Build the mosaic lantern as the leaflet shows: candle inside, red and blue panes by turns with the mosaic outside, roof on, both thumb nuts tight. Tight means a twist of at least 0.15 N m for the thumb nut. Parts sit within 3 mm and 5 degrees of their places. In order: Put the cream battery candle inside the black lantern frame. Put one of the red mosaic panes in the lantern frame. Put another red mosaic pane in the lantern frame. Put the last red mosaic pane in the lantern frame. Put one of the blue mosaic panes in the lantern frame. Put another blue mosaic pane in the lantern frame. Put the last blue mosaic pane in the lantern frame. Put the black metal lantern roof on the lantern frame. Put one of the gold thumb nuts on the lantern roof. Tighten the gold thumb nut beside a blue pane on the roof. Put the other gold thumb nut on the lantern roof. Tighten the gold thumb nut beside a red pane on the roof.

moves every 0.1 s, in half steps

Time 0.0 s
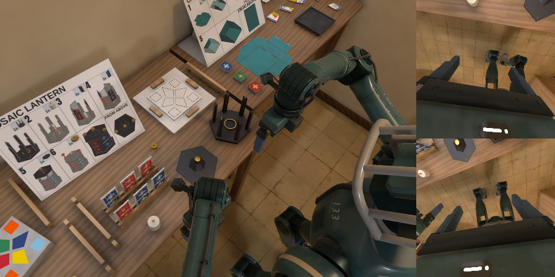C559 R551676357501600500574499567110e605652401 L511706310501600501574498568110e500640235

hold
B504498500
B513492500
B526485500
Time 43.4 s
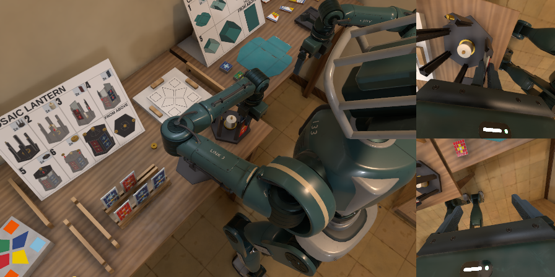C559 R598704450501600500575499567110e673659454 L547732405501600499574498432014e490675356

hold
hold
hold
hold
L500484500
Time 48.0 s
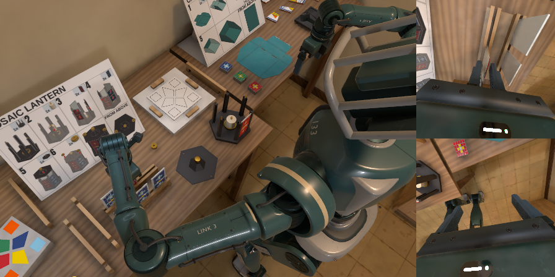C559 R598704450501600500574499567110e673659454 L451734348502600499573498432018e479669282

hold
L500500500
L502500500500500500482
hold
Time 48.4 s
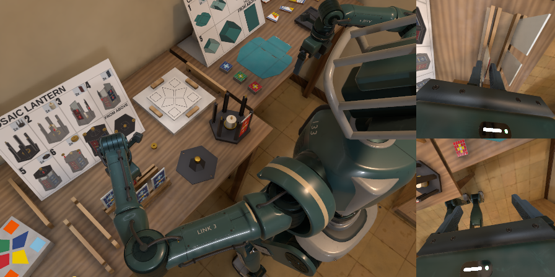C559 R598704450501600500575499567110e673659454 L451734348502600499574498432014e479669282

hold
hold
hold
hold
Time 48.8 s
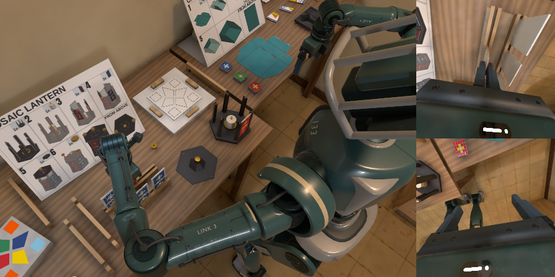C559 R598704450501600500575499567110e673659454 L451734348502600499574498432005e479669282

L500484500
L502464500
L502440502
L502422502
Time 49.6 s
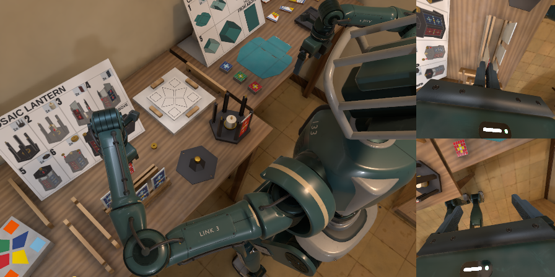C559 R598704450501600500575499567110e673659454 L452706349501600499575498434005e479664282

L525450524500484500500e493484521
L535472537500474500500e493482523
L545484547500466500500e489492532
L550490550500464500500e490494537
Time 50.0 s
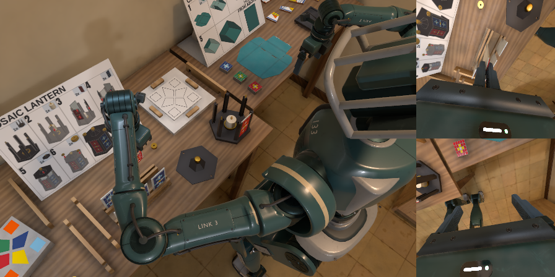C559 R598704450501600500575499567110e673658454 L462699358501600499587498451005e477661287

L552490551500464500500e489496539
L552488549500464498500e491494541
L555488547500462498500
L553488547500462500500
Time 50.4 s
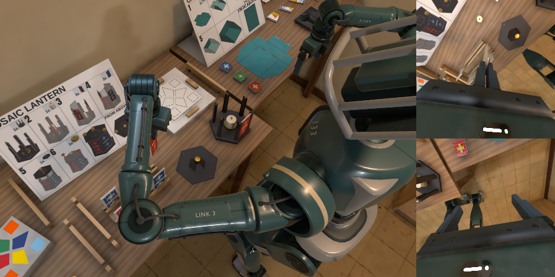C559 R598704450501600500575499567110e673659454 L474697369502600499597498478005e475660296

L552488551500464500500
L551490555500464500500
L549494554500462500500
L552496553500462498500
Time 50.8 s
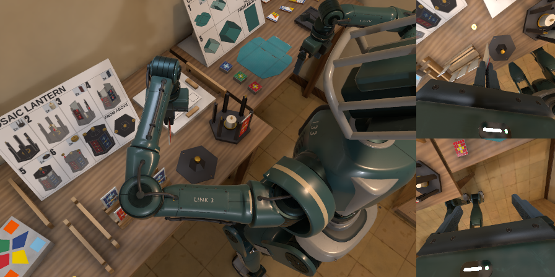C559 R598704450501600500575499567110e673659454 L486695381502600499600498506005e474658308

L554498553502464498500
L556498554502464500500
L558498552500462500500
L558498550500462500500e509484558
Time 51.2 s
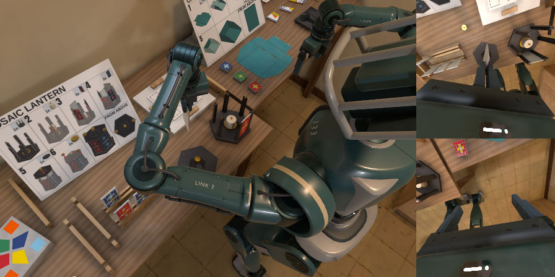C559 R598704450501600500575499567110e673659454 L499695393502600500594498534005e475657322

L556498550500464500500
L554500551500464500500
L554502553502464500500
L551500555502462500500
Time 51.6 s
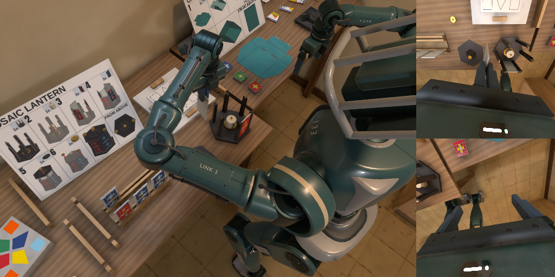C559 R598704450501600500575499567110e673659454 L510695404501600501583499556005e479655335

L549498554500462498500
L549500554500464498500
L548500552500464500500
L551500548500464500500
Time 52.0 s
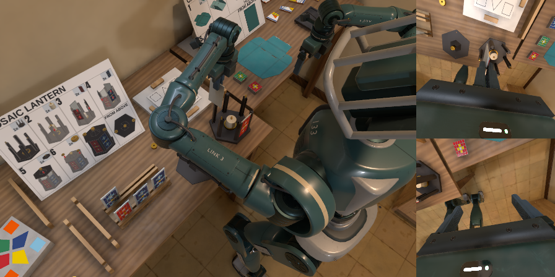C559 R598704450501600500575499567110e673659454 L522695418501600501561498579005e486653349

L551502548502464500500e536486551
L550502550502464500500
L552498551500464500500
L552498549500464500500
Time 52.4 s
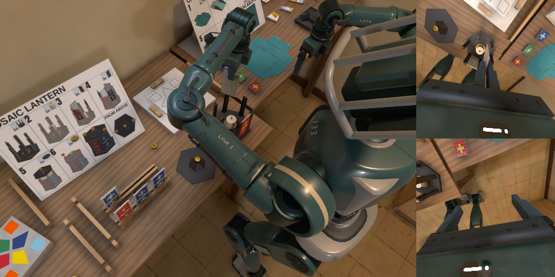C559 R598704450501600500575499567110e673659454 L533695429501600501536499593005e495651361

L546510543502468500500
L535524535502476500500
L520532519500488500500
L507532506500496500500
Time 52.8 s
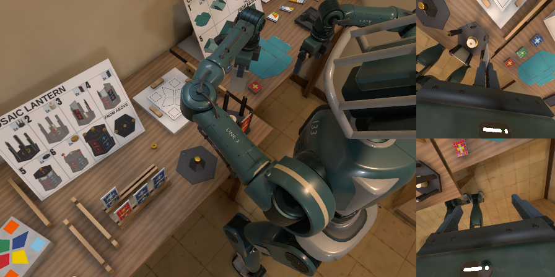C559 R598704450501600500574499567110e673659454 L539700436500600501522499598005e502653368

L502520500
L500506500
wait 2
L500500498
L500502498
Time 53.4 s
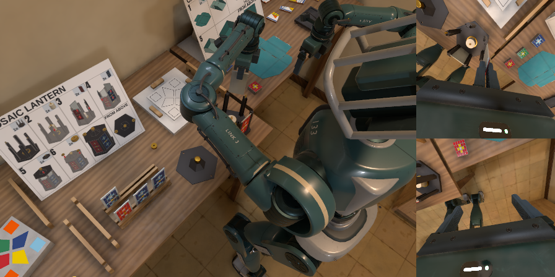C559 R598704450501600500575499567110e673659454 L540702436500600502522498598005e502655368

L503504497
L503504495
L503502497
L500502498
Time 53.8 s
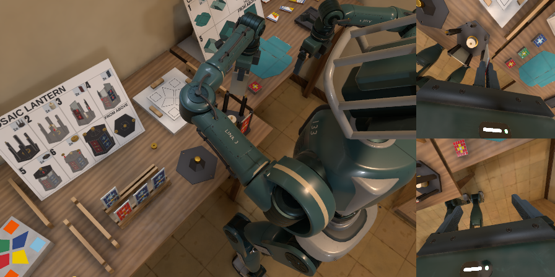C559 R598704450501600500575499567110e673659454 L540703435500600502522498598005e501655368

hold
hold
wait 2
L502500498
hold
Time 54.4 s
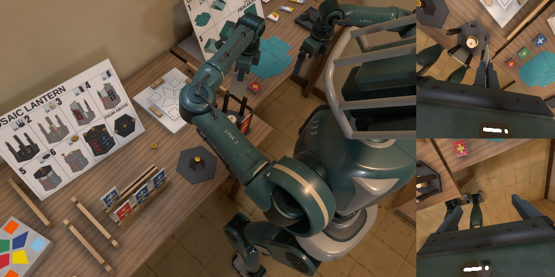C559 R598704450501600500575499567110e673659454 L540703435500600502522498598005e501655368

L500502500
L500504500
L500506498
L500508498
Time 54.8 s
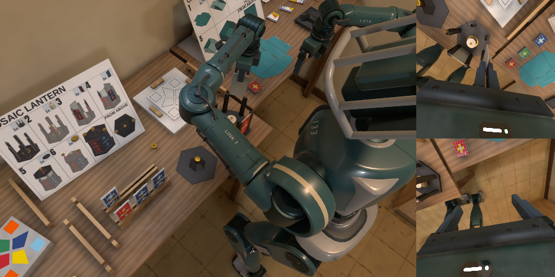C559 R598704450501600500575499567110e673659454 L540704434501600502522498598005e501656368

L500512500
L500500500
hold
hold
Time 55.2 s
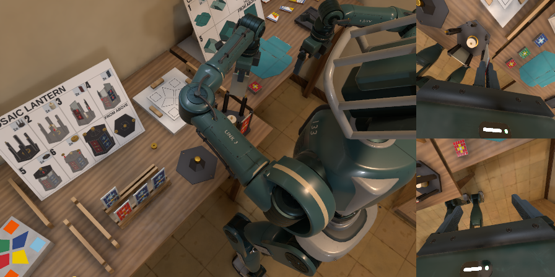C559 R598704450501600500575499567110e673659454 L540704434501600502522498598005e501656368

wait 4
L500498500
hold
L500498502
hold
L500502500
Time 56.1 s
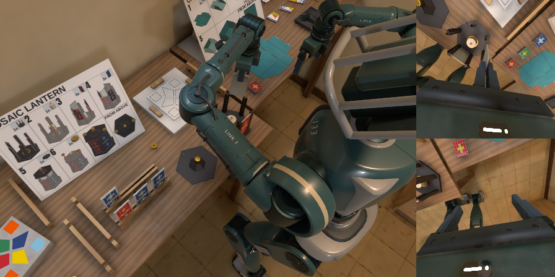C559 R598704450501600500575499567110e673659454 L540704435500600502522498598005e501656368

L502504498
L500508498
L500510500
L500500500
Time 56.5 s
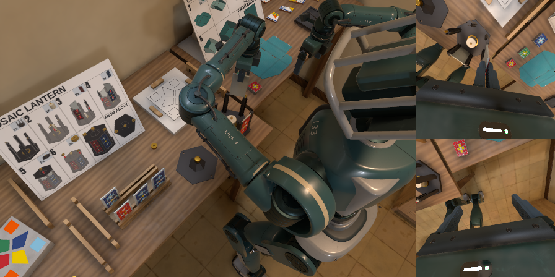C559 R598704450501600500574499567110e673659454 L540704434501600502522498598005e501656368

hold
hold
hold
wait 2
L500496502
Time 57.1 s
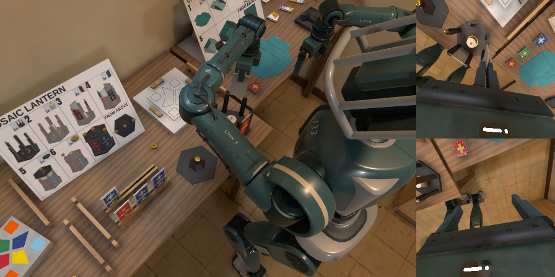C559 R598704450501600500575499567110e673659454 L540704434500600502522498598005e501656368

L500494502502500502500
L502494500503500505500
L504496499502500509500
L504496499502500511500
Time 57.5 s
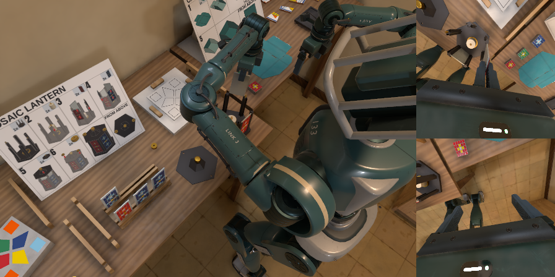C559 R598704450501600500575499567110e673659454 L541703434496600503522498598005e502655368

L504496499502500511500
hold
hold
hold
hold
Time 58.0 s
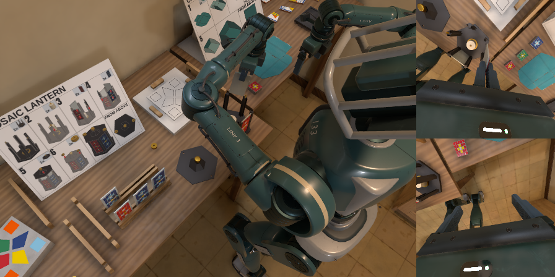C559 R598704450501600500575499567110e673659454 L541702434492600504522498598005e503653369

L502502498
L502504498
L500504500
L500504502
